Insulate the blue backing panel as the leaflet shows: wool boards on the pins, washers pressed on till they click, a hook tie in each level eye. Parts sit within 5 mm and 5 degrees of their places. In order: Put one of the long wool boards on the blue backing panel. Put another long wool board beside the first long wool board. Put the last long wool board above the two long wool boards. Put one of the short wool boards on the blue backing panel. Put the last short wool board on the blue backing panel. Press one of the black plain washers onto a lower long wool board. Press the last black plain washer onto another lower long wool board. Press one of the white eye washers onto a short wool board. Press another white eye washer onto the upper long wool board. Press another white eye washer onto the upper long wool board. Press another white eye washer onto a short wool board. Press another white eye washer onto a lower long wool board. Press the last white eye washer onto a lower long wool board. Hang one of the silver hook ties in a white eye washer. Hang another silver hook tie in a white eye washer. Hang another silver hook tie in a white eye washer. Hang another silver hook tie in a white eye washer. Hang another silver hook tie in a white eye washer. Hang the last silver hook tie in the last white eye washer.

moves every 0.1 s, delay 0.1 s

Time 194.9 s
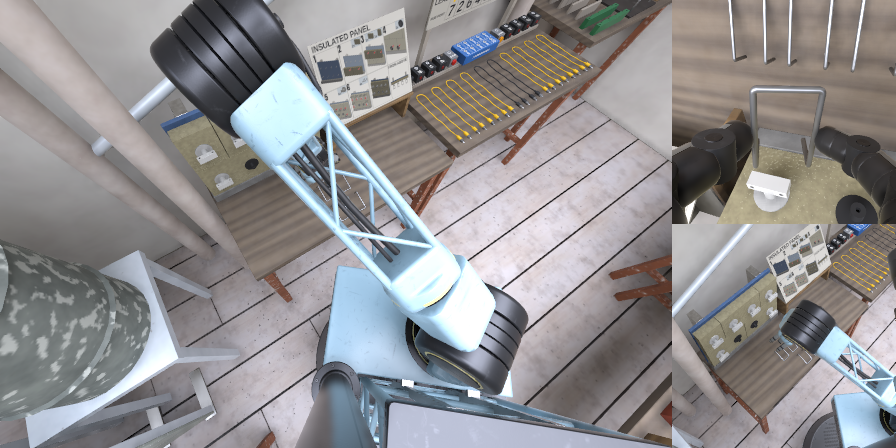C565 R486712407505589546412526459044t500466676i530600675m500533678r470597676e476548322

R498491523493498504500
R499491523493498505500
R498491523493497505500
R497492522493497506500e550497531
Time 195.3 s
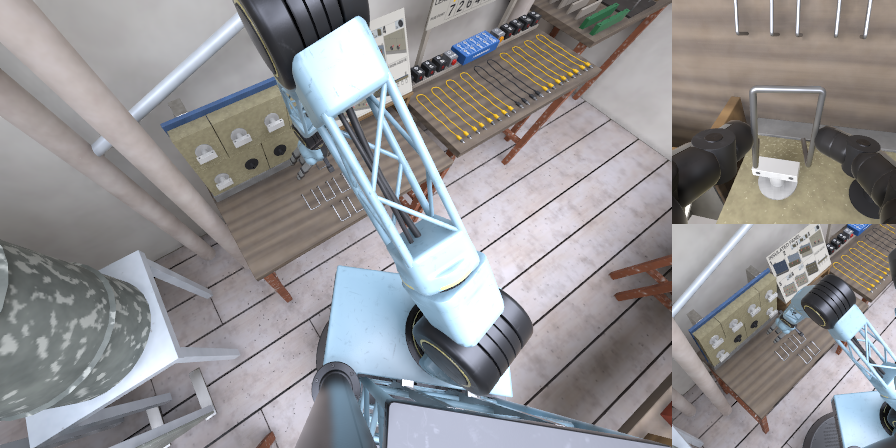C565 R485708417500593537412518455044t500466676i530600675m500533678r470597676e494543335

R497494521493497506500e548501529
R497495521493497506500e546504528
R497496524492496507500e544508529
R494499528491495508500
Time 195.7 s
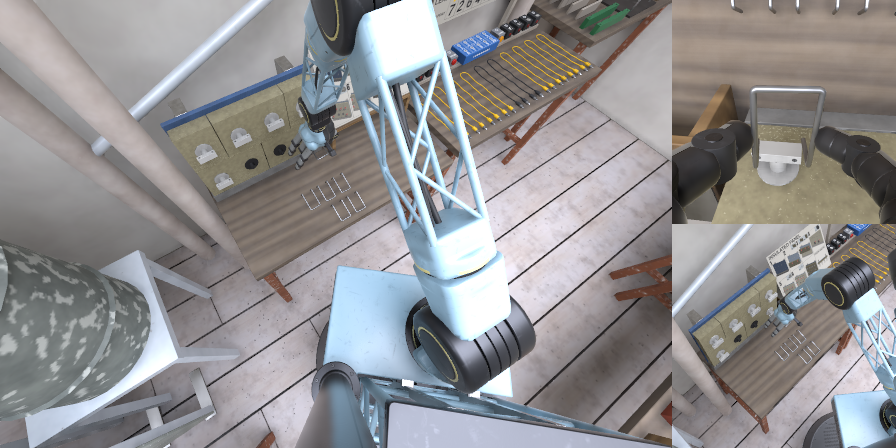C565 R484705426493596529413508451043t500466676i530600675m500533678r470597676e511543346

R492503529492496507500
R493507524495497505500
R494507515
R497504506
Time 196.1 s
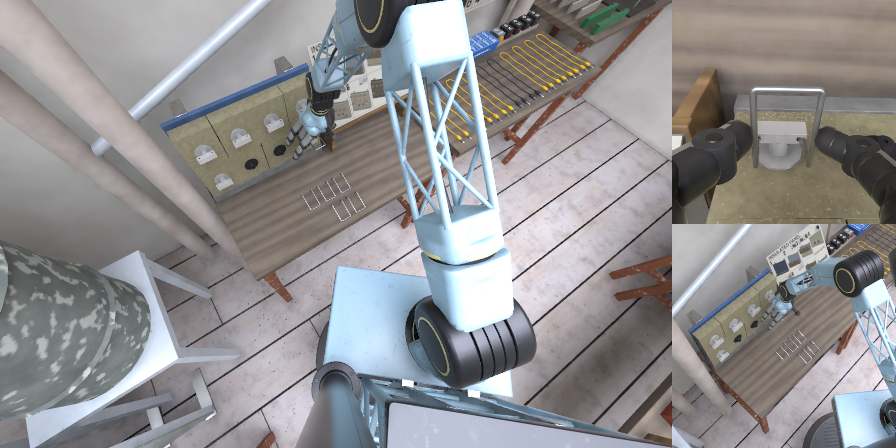C565 R480706436484597518416496446044t500466676i530600675m500533678r470597676e524550357

hold
R500500499500500501500
hold
hold
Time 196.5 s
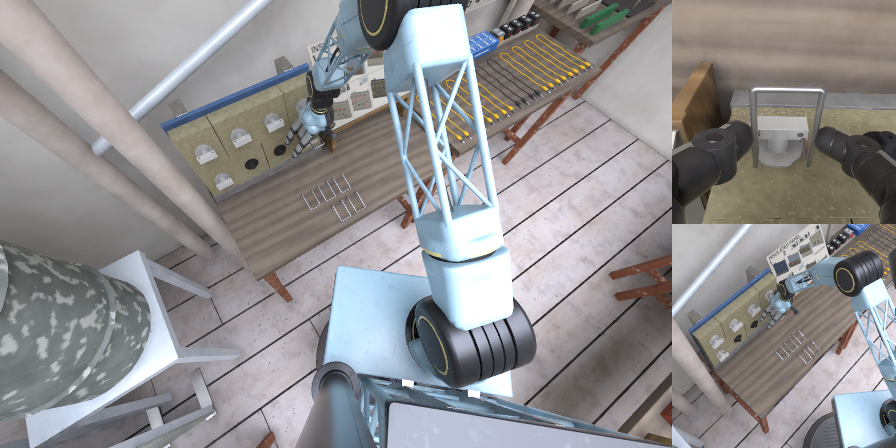C565 R480707438483597517416495445044t500466676i530600675m500533678r470597676e525552359

R500502502498500500500
R500503504497500500500
R500505506496500499500
R499505505497499500500
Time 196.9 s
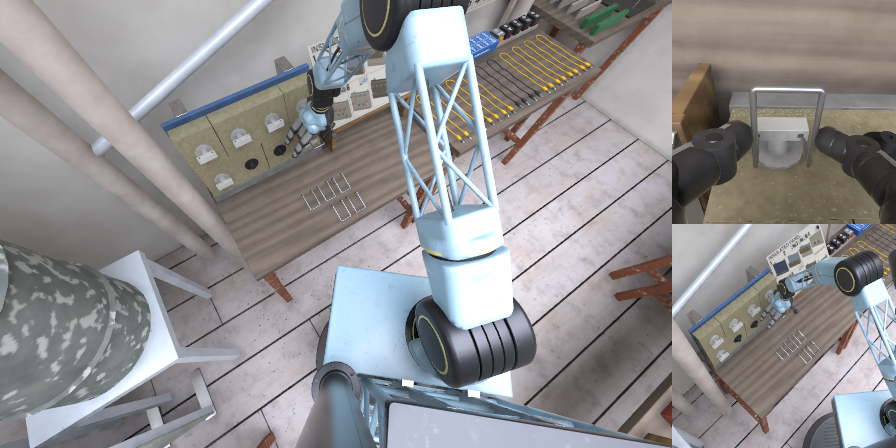C565 R480708439483597515416494446044t500466676i530600675m500533678r470597676e526553360

R498506502498499500500
R500507500
R500507499
R500506500
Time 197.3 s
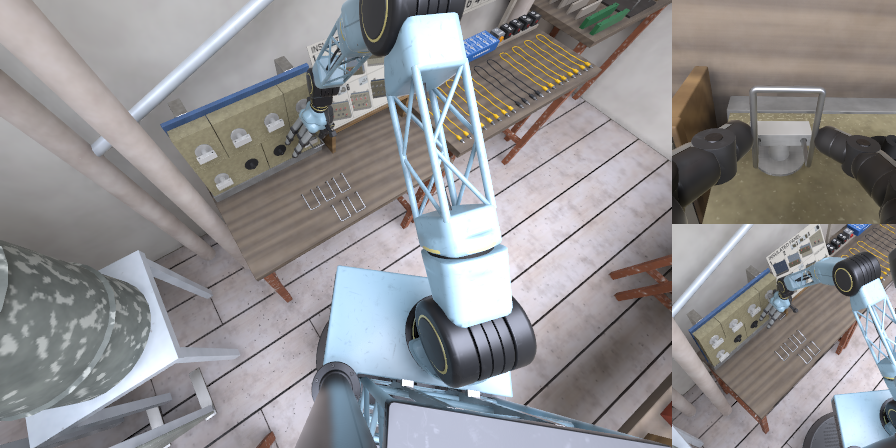C565 R479710440483598512417492445044t500466676i530600675m500533678r470597676e526557362

hold
hold
R500500500
hold
hold
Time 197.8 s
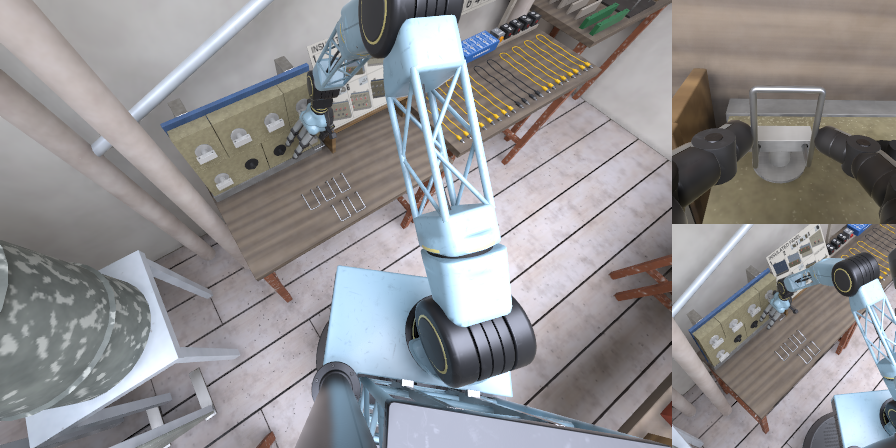C565 R479712440483598512417492445044t500466676i530600675m500533678r470597676e526558363

R501503499
R501506499
R501509499499500499500
R500508500
